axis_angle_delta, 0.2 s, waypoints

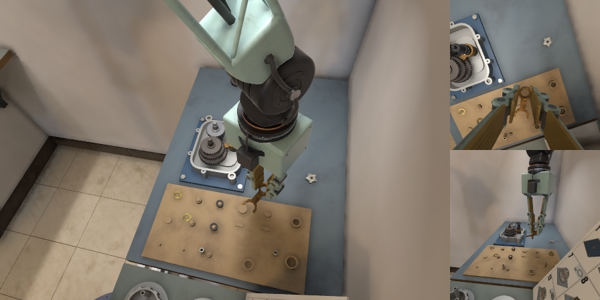R 495 -475 130, 0 0 -100, -47 -88 0, 26. Camera 213 -510 733, 50 20 -84, 23 -97 -10

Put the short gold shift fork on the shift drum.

position: 1.2 0.9 0.8; rotation: 0.00 0.00 -1.00 8.5; gripper: 1.5
